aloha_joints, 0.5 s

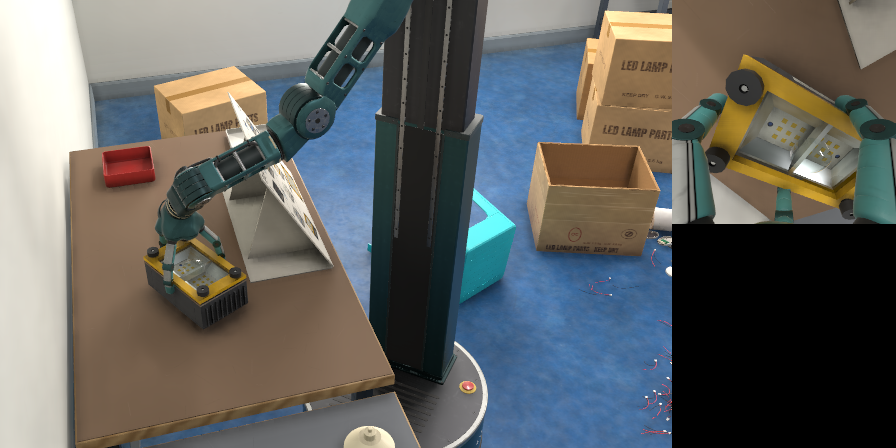R joints 35 33 43 -42 -69 -91, 435 -330 78, 0 -1 -100, 34 94 -1, 134, tips 0 -78 153, 64 37 154, -64 37 154. Torso joints 844. Base. Camera 1452 529 1117, -73 -36 -58, -44 90 0
[0.604, 0.570, 0.743, -0.735, -1.203, -1.595, 0.90, 0.000, -0.078, 0.153, 0.064, 0.037, 0.154, -0.064, 0.037, 0.154, 0.844, 0.000, 0.000, 0.000]

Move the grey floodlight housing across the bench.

[0.434, 0.470, 0.953, -0.673, -1.175, -1.812, 0.81, 0.000, -0.071, 0.154, 0.009, 0.005, 0.146, -0.008, 0.005, 0.147, 0.845, 0.000, 0.000, 0.000]
